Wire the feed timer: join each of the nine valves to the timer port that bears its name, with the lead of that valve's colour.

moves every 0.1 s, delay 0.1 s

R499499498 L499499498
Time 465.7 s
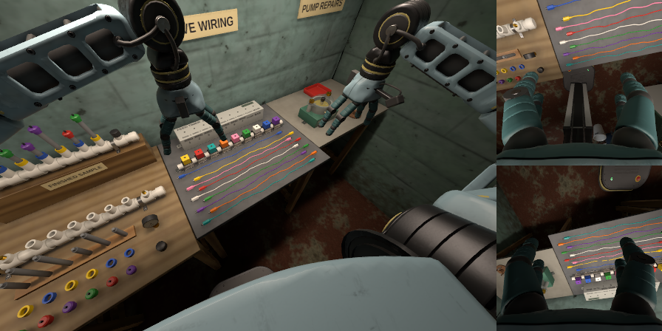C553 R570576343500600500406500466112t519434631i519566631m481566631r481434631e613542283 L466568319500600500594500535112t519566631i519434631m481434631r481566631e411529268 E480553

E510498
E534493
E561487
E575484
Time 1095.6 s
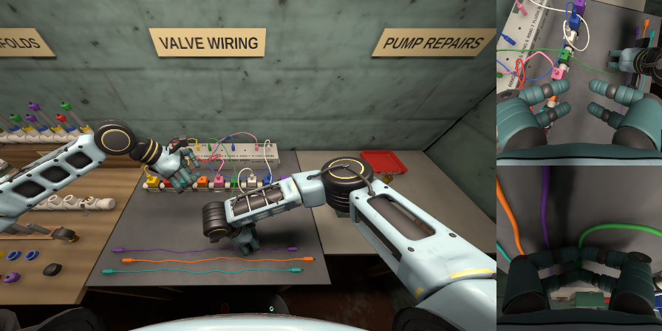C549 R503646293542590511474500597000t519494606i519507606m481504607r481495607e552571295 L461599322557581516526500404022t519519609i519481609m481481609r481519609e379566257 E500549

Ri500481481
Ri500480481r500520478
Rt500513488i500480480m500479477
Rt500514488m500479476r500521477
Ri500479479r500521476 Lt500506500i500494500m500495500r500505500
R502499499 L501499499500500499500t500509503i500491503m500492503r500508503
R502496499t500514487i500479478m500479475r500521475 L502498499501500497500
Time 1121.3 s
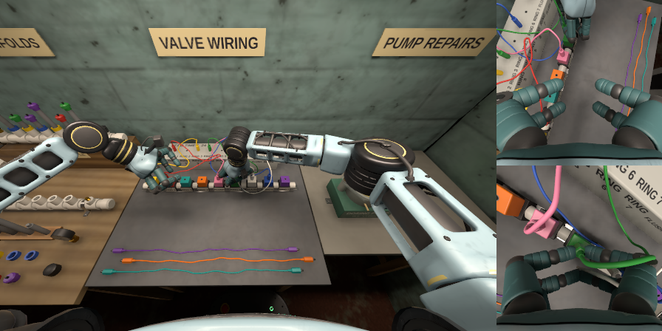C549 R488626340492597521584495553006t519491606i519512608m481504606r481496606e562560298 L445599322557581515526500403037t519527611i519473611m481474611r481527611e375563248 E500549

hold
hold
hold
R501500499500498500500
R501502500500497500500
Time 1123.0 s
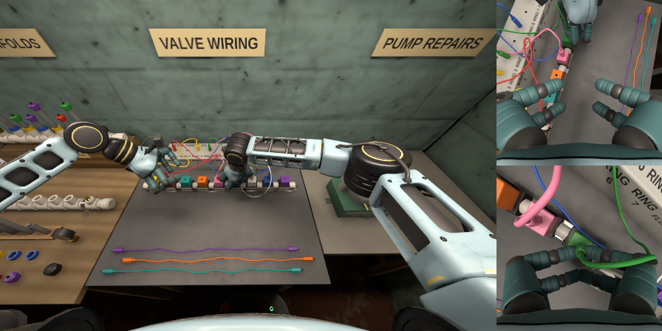C549 R488630340492597523582493557005t519491606i519512607m481504606r481496606e562562298 L445599322557581516526500403037t519527611i519473611m481474611r481527611e375563249 E500549

R501516499
R501514500
R502514500
hold
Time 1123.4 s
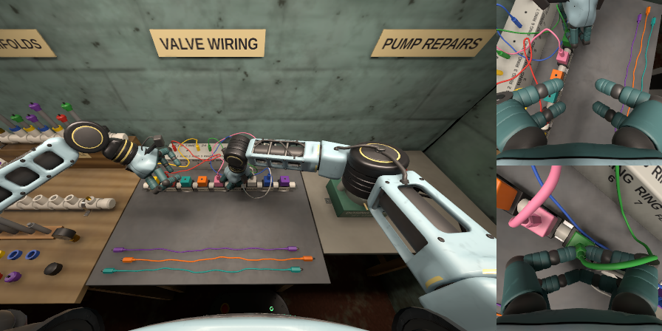C549 R488631341492597524582493557005t519491605i519513606m481504606r481496606e561563299 L445599323557581516526500403037t519527611i519473611m481474611r481527611e375563250 E500549

R502512500
R502508499
R502504499
R502500499
R502497499
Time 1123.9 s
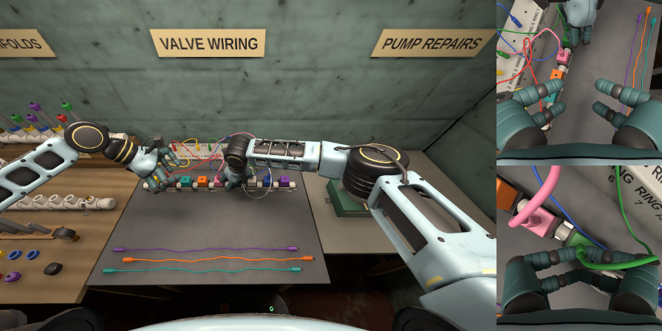C549 R488631340492597523582493557005t519491605i519513606m481504606r481495606e562563298 L445599323557581516526500403037t519527611i519473611m481474611r481527611e376563249 E500549

hold
R502498500
hold
hold
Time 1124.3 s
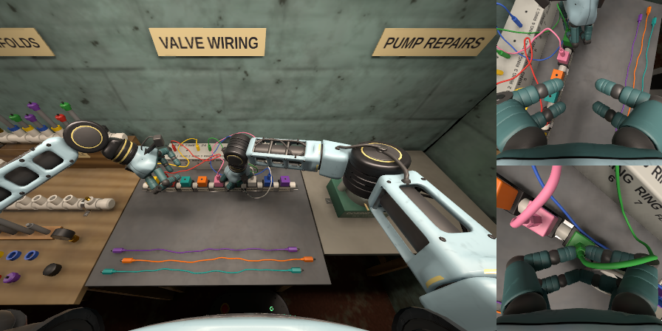C549 R488630339492597522582494557006t519491606i519513607m481504606r481495606e562562297 L445598322557581516526500404037t519527611i519473611m481474611r481527611e376563248 E500549

hold
Rt500515487m500480478r500520478
Rt500510492i500481484m500486486r500514486
Rt500499499i500494495m500501497r500499497
Rt500491502i500505501m500513502r500487502
Rt500490503i500507502m500516503r500486503
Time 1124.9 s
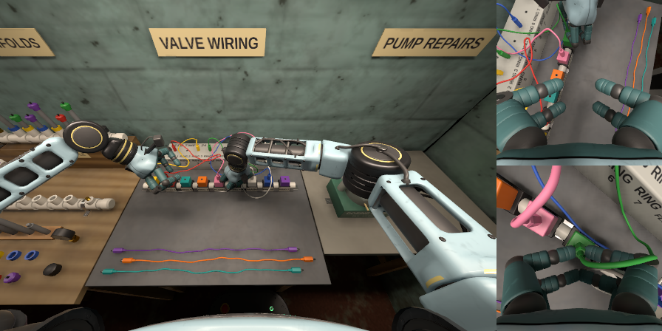C549 R488630339492597522582494557010t519488607i519513607m481506606r481492606e562562298 L446598322557581516526500403037t519527611i519473611m481474611r481527611e376563248 E500549

Rt500491503i500507502m500518503r500489503
Rt500496502i500506502m500515503
Ri500502501m500512501
Rt500501499m500510501
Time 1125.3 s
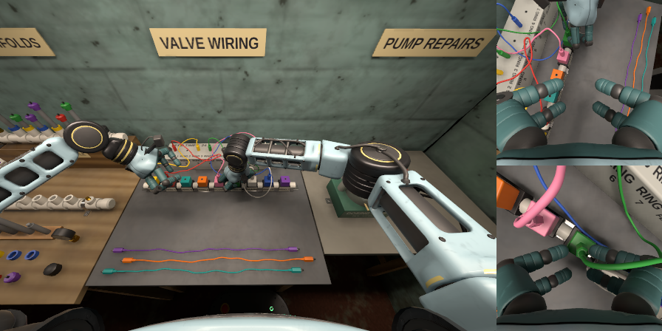C549 R488630339492597522582494557025t519480610i519520609m481520609r481481609e562562298 L446599322557581516526500403037t519527611i519473611m481474611r481527611e376563248 E500549

Rt500501500i500499500
Rm500506501
R503499501m500503501
hold
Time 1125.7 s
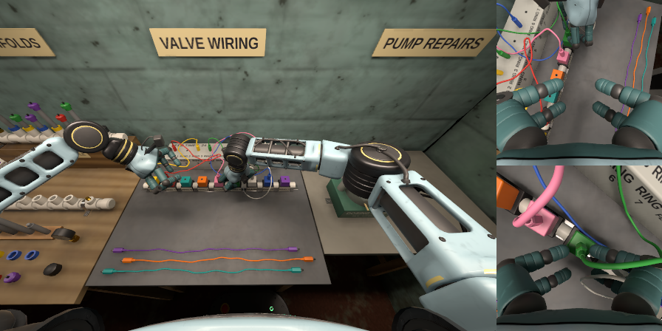C549 R488630339492597522582493557023t519481609i519520609m481524609r481481609e562562298 L446598322557581516526500403037t519527611i519473611m481474611r481527611e376563249 E500549

R503498501m500500501
R503496500
R503491498m500499501
R504484495m500499500
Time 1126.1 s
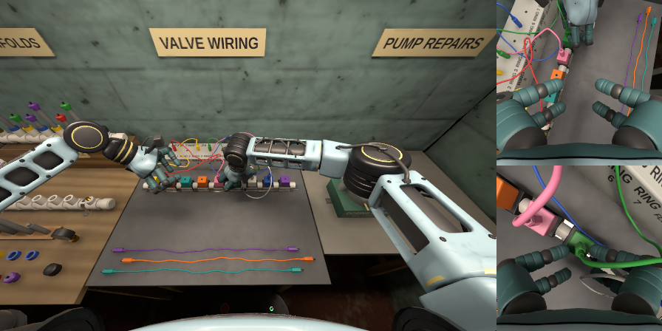C549 R488629339492597522582494557023t519481610i519520609m481523610r481481609e562562298 L446599322557581515526500403037t519527611i519473611m481474611r481527611e376563248 E500549

R505476490i500499500m500498500e510485501
R506468484
R508460480m500497499
R509453478
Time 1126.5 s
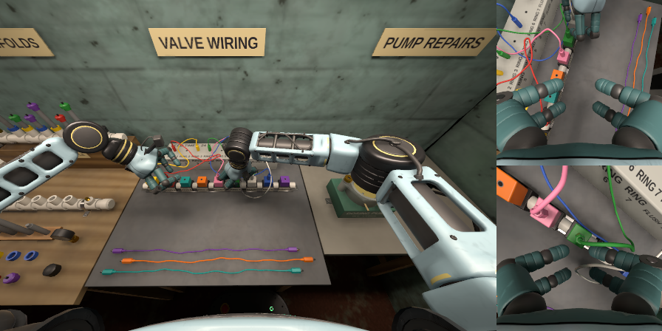C549 R490620335492597522582494557022t519481610i519519609m481521610r481481609e566557298 L445599322557581515526500403037t519527611i519473611m481474611r481527611e375563248 E500549

R509447478
R509444479
R510447479499499499500
R513454477498496497500e511477497
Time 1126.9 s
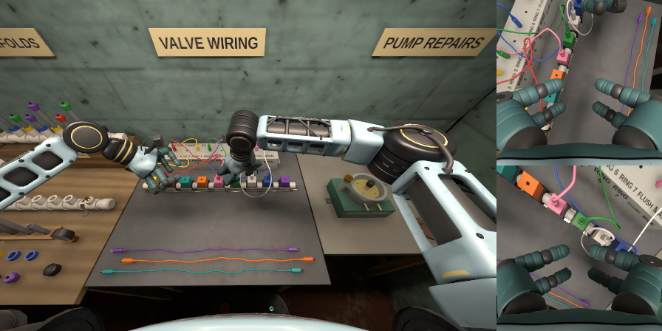C549 R492603329491597522581494558022t519481610i519519609m481519609r481481609e571550297 L445599322557581515526500403037t519527611i519473611m481474611r481527611e375563248 E500549

R518472474497493495500e514482496
R524490471495489492500
R529509468493485490500
R533522466492482488500
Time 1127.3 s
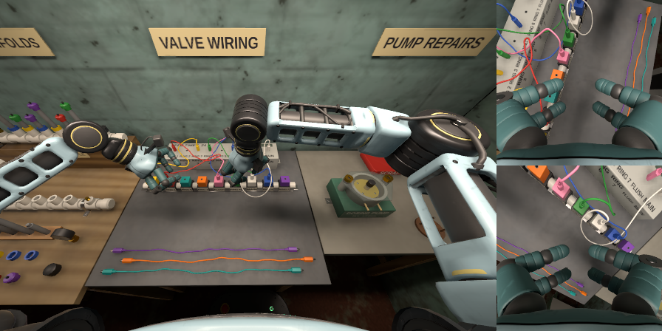C549 R499597320496598518574491566022t519481610i519519609m481519609r481481609e576545296 L445598322557581515526500403037t519527611i519473611m481474611r481527611e375563248 E500549

R535529465491481487500
R536531464491481486500
R536533463491481486500
R536533463491480486500
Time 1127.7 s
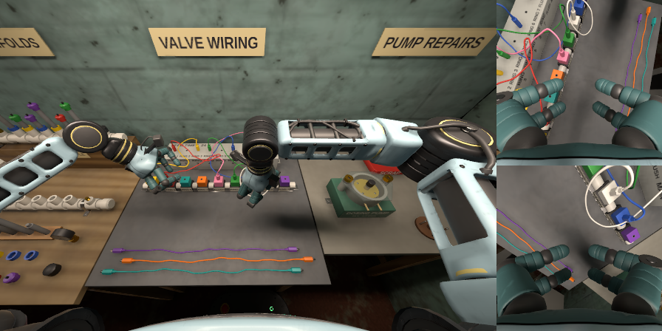C549 R510607309508599509557488581022t519481610i519519609m481519609r481481609e582548294 L445598322557581515526500403037t519527611i519473611m481474611r481527611e375563248 E500549

R536533463491480487500
R535533463491480487500
R535532464491481487500
R534533465491481486500e504509498
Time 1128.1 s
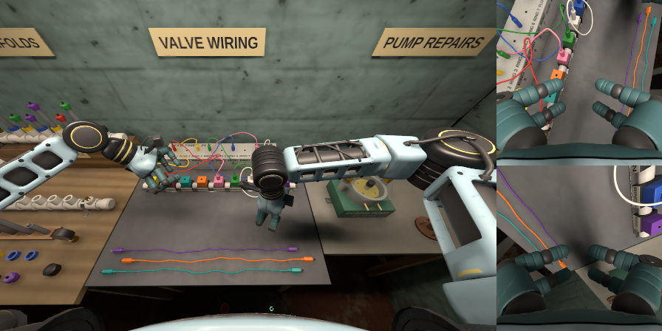C549 R521618297521598503536489593022t519481610i519519609m481519609r481481609e586552293 L445598322557581515526500403037t519527611i519473611m481474611r481527611e375563248 E500549

R533533466491481486500
R531534468491481486500
R528533471492481487500
R524531474492483489500
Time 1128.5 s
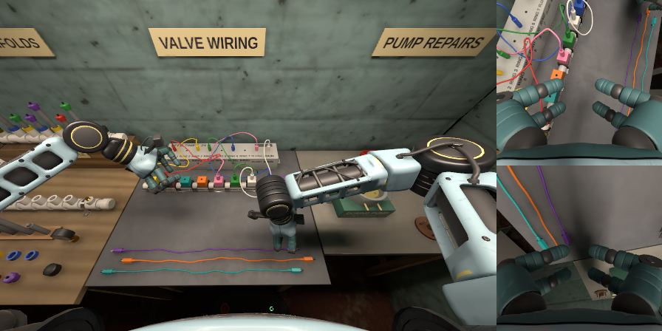C549 R532629287535594500514495599022t519481610i519519609m481519609r481481609e586556293 L445598322557581515526500403037t519527611i519473611m481474611r481527611e375563248 E500549

R519525479494486491500
R514519484495489493500
R509511490
hold
